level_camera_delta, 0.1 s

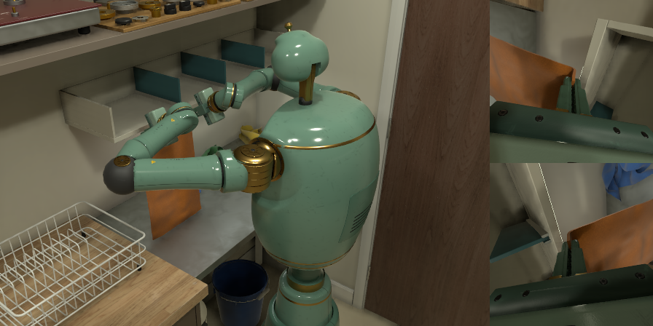R -188 651 1549, -70 51 50, 41 86 -30, 3. L -316 651 1387, -65 51 56, -38 -86 33, 3. Base. Camera 1919, 0 48 88, 100 1 0

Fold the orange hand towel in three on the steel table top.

R492486506499500499498 L492486507500500499498 B500500500
